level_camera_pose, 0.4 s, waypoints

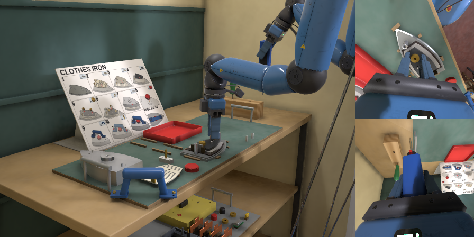R 340 138 1528, -45 86 22, -44 0 -90, 46. L 120 367 1191, 0 100 0, 14 0 -99, 27. Base. Camera 427, 0 26 97, 100 -1 0
R585535632455586522456500410046 L530592548500600500514500401027 B500500500

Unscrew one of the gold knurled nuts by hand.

R585534632455586522456500410036 L530592548499600500430500428027
